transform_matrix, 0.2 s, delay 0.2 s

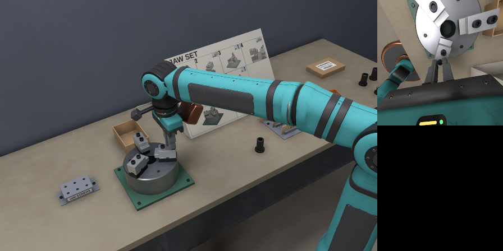R 560 73 145, 0 0 -100, 95 -32 0, 12. Camera -68 611 858, 56 -55 -62, -74 -67 -7
matrix: 0.320 0.947 0.003 0.560 0.947 -0.320 -0.003 0.073 -0.002 0.004 -1.000 0.145; gripper: 0.012

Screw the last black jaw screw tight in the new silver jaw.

matrix: 0.323 0.946 0.004 0.560 0.946 -0.323 -0.003 0.073 -0.001 0.004 -1.000 0.145; gripper: 0.027
